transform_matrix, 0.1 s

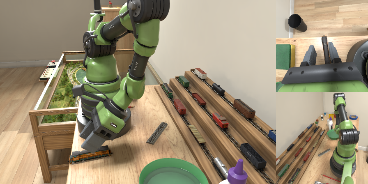R -43 -173 58, -66 -9 -75, -14 99 0, 39. Camera 2 -683 416, 15 90 -41, 99 -16 0
matrix: -0.739 -0.140 -0.659 -0.043 -0.103 0.990 -0.095 -0.173 0.666 -0.002 -0.746 0.058; gripper: 0.039

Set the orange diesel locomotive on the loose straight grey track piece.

matrix: -0.734 -0.131 -0.666 -0.052 -0.097 0.991 -0.088 -0.165 0.672 0.000 -0.741 0.035; gripper: 0.035
